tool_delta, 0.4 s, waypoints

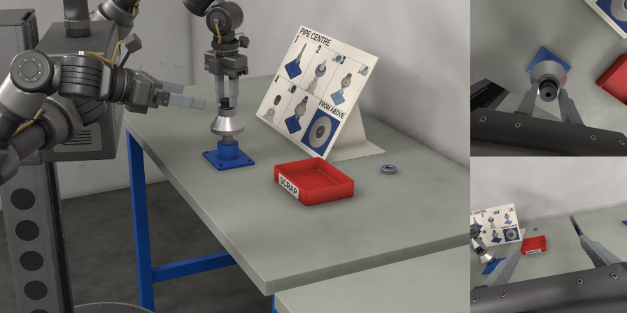R -99 432 1359, 88 29 37, 40 -4 -92, 110. L -33 588 1808, 0 100 0, 69 0 -72, 37. Base. Camera 754, -1 38 92, 100 2 0

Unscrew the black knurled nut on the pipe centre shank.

R500500500 L500500500500500516500
